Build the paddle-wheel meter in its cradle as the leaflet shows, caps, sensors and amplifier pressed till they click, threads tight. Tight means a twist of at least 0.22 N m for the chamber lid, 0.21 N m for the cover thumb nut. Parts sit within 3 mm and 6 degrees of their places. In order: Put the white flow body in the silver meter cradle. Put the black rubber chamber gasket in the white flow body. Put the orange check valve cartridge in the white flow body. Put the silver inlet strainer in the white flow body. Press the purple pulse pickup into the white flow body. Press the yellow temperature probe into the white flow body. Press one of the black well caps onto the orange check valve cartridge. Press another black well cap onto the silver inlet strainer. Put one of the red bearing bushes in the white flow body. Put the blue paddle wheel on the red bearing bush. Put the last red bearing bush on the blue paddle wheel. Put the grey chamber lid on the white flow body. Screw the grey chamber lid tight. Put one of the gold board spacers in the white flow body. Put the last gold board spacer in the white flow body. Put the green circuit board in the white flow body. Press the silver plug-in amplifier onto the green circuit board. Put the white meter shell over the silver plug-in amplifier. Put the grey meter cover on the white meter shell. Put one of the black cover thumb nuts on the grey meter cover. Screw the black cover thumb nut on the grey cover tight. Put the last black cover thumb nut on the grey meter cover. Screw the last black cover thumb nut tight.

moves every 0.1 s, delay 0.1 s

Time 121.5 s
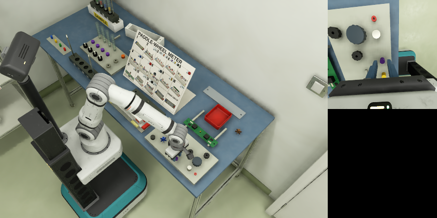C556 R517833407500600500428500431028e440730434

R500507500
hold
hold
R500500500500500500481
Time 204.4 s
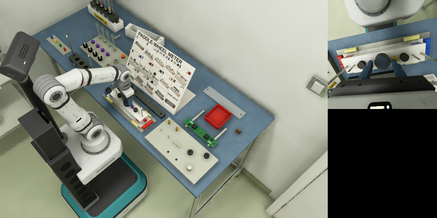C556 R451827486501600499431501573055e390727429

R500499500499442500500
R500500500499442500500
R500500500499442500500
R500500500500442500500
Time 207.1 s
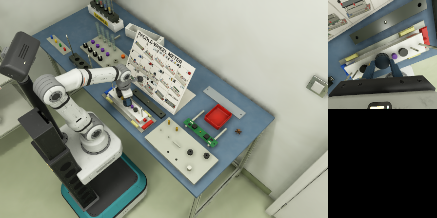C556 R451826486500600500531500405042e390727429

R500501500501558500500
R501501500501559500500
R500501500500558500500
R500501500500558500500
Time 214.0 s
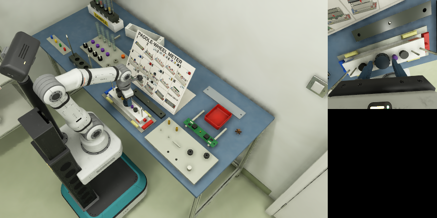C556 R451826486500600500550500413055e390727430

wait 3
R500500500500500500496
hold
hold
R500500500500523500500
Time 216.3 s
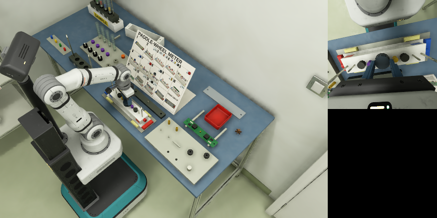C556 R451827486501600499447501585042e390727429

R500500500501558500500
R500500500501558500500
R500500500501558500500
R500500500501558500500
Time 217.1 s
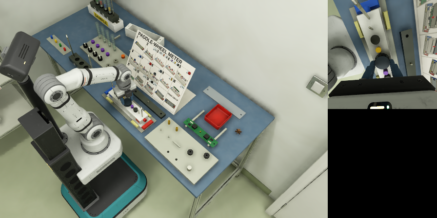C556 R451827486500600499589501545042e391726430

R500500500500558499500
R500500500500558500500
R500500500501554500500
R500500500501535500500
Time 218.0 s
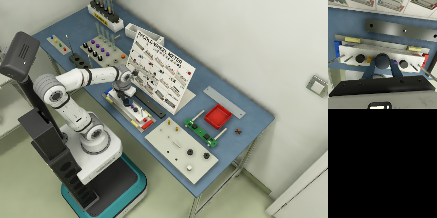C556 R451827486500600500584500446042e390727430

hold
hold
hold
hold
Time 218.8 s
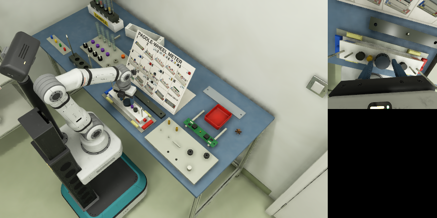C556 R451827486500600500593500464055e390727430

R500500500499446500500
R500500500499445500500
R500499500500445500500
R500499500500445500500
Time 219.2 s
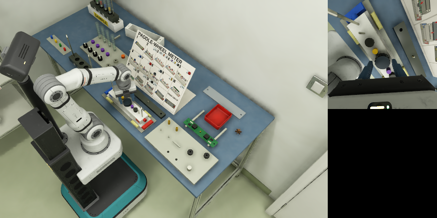C556 R451826486500600499592500540055e391727430

R500500500500445500500
R500500500499445500500
R500500500499445500500
R500500500500445500500
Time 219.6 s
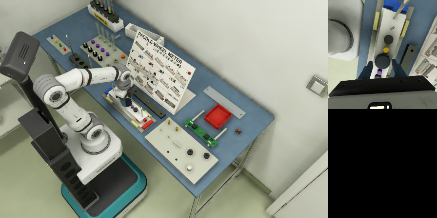C556 R451826486500600499537501593055e390727429

R501500500500445500500
R500500500499445500500
R500500500499445500500
R500500500499445500500
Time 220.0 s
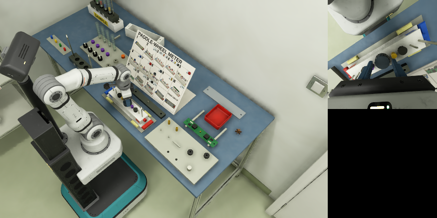C556 R451826486501600499460501592055e390727429

R500500500500445500500
R500500500500445500500
R500500500499446500500
R500500500499446500500
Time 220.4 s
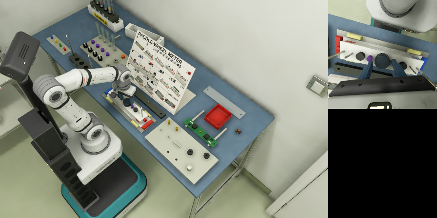C556 R451826486501600500407501537055e390727429

R500500500499445500500
R500500500500445500500
R500500500500445500500
R500500500500445500500
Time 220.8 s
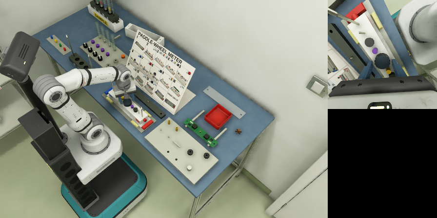C556 R451827486501600500408501460055e390727429

R500500500499445500500
R500500500499445500500
R500500500500447500500
R500502500500459500500
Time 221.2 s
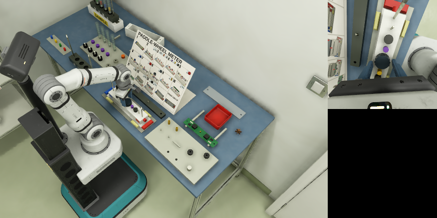C556 R451827486500600500463500407055e390727429

R500504500500472500500
R500506500500479500500
R500505500500482500500
R500503500500489500500
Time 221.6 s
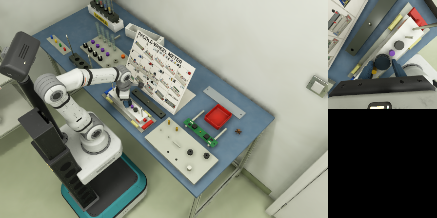C556 R451828486500600500504500400055e391726430

hold
hold
R500500500500500500481
hold
hold
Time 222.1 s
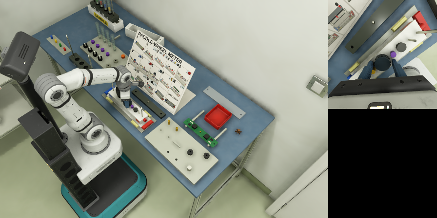C556 R451829486500600500510500401054e391726430

hold
hold
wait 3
R500500500500517500500
R500500500500534500500
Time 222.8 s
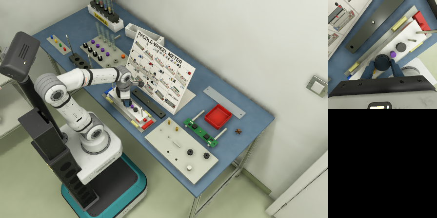C556 R451829486500600500510500401046e391726431

R500500500501542500500
R500500500501542500500
R500500500501542500500
R500500500501540500500
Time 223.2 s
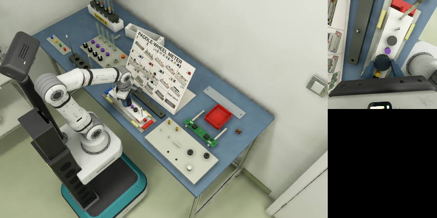C556 R451829486500600500459500409046e391726430

R500500500501532499500
R500500500501522499500
R500500500501517500500
R500500500500515500500
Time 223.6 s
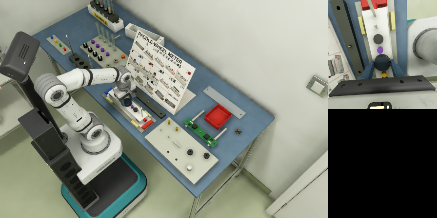C556 R451829486500600500422500437046e391726430

R500500500500515500500
R500500500501515499500
R500500500501515499500
R500500500501515499500
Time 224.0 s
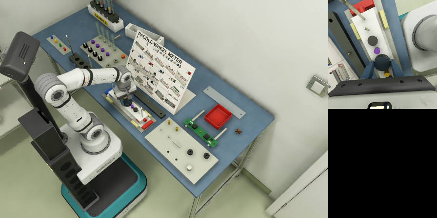C556 R451829486500600500410500455046e391726431

R500500500500516500500
R500500500500516499500
R501500500501516499500
R500500500501515499500
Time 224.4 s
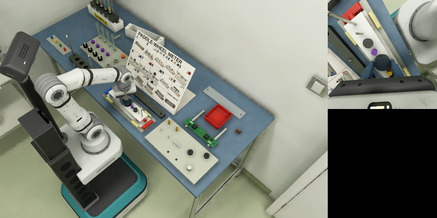C556 R451829486500600500403500476046e391726430

R500500500500500500500
hold
hold
hold
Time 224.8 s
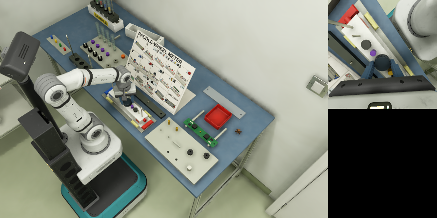C556 R451829486501600500402501482046e391726430

hold
hold
R500500500500502500500
R500500500500504500500
hold
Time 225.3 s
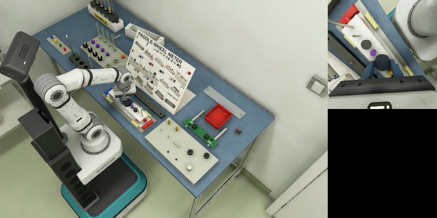C556 R451829486501600500402501483046e391726430

hold
hold
R500500500500507500500
R500500500500512500500
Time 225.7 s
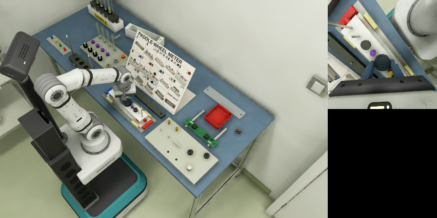C556 R451829486501600500401501485046e391726430

R500500500500510500500
hold
hold
R500500500500501500515
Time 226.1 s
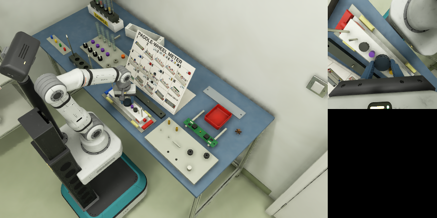C556 R451829486501600500400501495045e391726430

R500500500500501500508
hold
hold
hold
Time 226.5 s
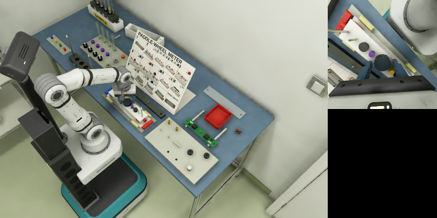C556 R451829486501600500400501495055e391726430

hold
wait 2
R500492500
R501483500
R504471498500498500500
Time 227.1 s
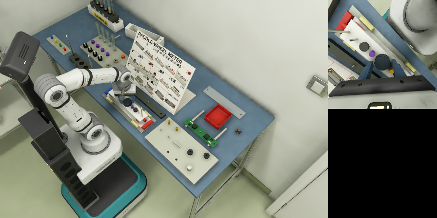C556 R451827487501600500400501496053e391726430

R510463495500496501500
R521460490500492500500
R531464485499489500471
R539472481499486500500
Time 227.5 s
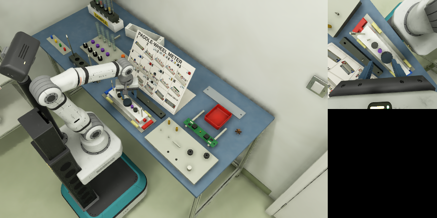C556 R457812484501600500401501487053e386728429

R544479478499484501500
R547486477499483500500
R549492476499483500500
R549499476499482500500
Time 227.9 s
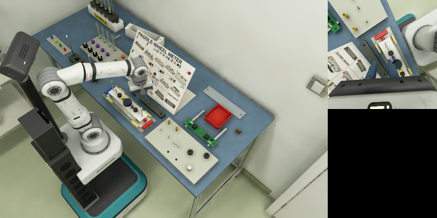C556 R475804475500600500406500466025e391726438

R549505476500482500500
R547513477500483500500
R545520478499484499500
R541530480499485499500
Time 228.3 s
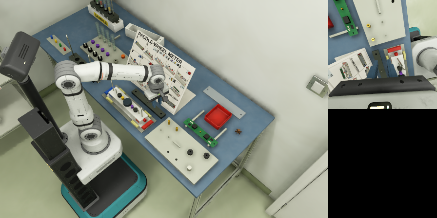C556 R495807466499600500417499444024e406724445

R535537483500487500500
R524538488500491500500
R514535494499495499500
R506526498
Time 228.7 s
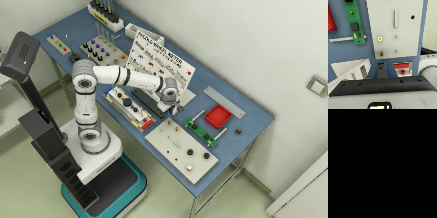C556 R507821460499600500427499431024e422725447

R503517499500499499500
R501509499
R500504500
R500502500
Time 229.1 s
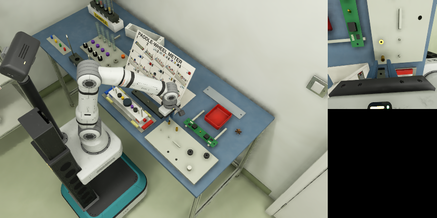C556 R508827459500600500428500430024e427726448

hold
hold
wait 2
R499505500
R499510499
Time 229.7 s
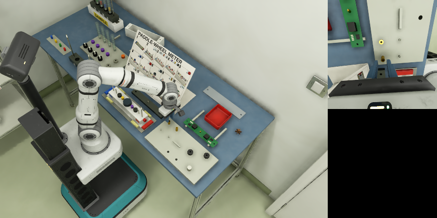C556 R508828459500600500428500431024e427726448

R499515499
R499515499
R500511499
R500506500
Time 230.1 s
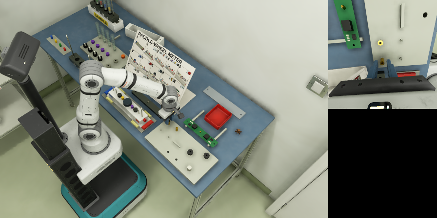C556 R508833459500600500428500431024e429726448

hold
R500501500
hold
R500500500500500500485
hold
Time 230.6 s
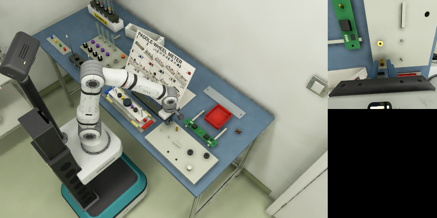C556 R508834459500600500428500431024e430727448

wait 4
R500500500500500500497
R500500500500500500497
R500500500500500500497
R500500500500500500497
R500500500500500500497
R500497500500500500497
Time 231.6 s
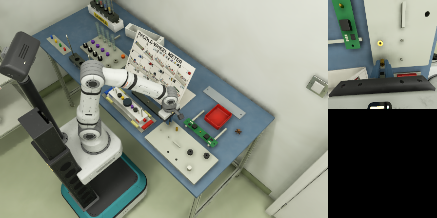C556 R508834459500600500428500431012e430727448

R500491500500500500497
R500485500500500500497
R499481500500500500497
R495475501500500500497
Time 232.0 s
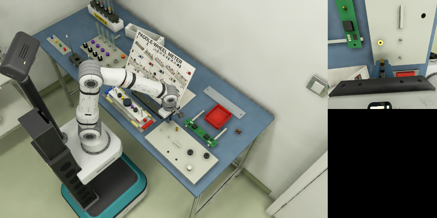C556 R508830459500600500428500431012e428726448

R487467503500500500497
R478462506500500500497
R470461508500500500497
R465463509500500501497
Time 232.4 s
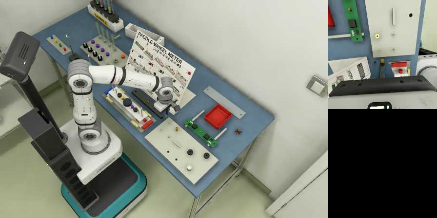C556 R502817460500600500428500430012e418725447

R461465510500500501497
R457470512500500500497
R454476513500500500497
R453490513
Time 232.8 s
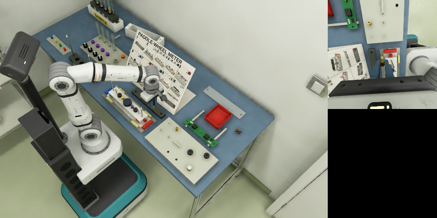C556 R485803465501600499428500431012e399724443

R456509512501500501497
R465524509
R479531506
R491529503
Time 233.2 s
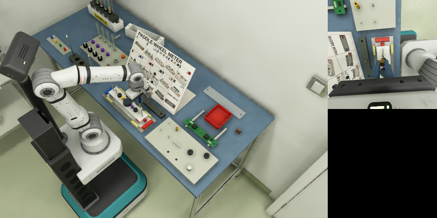C556 R469808469500600500428500430012e385727437

R498521501
R499512500500500500497
R500506500500500500497
R500503500
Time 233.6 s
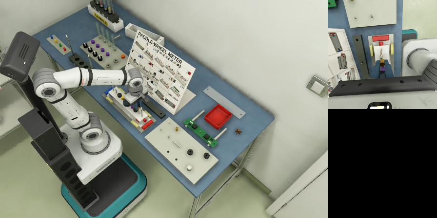C556 R467816469500600500428500431012e386727437

R500501500500500500497
R500500500500500500497
R500499500500500500497
R500500500500500500497
R500500500500500500497
R500500500500500500497
R500499500500500500497
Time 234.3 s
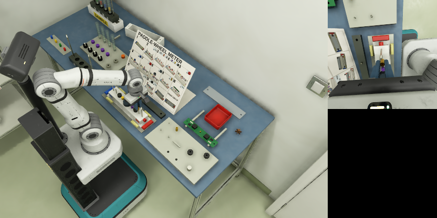C556 R468816469500600500428500431012e386726437

R500499500500500500497
R501501500
R501504501500500500497
R501506501
R500506501
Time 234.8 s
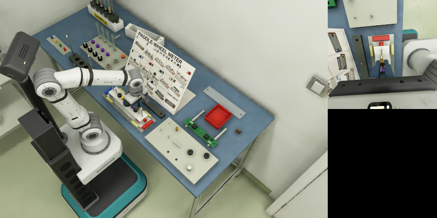C556 R468817469500600500428500431012e387726437

R500506500500500500497
R500505500500500500497
R500503500500500500497
hold
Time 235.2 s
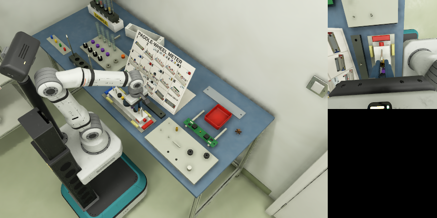C556 R468819470500600500428500431012e388726438

hold
R500506500
R500512500
R500516500
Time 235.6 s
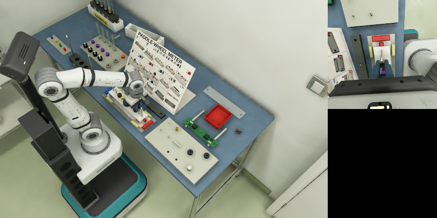C556 R468821470500600500428500431012e388726438

R500516500
R500512500
R500509500
hold
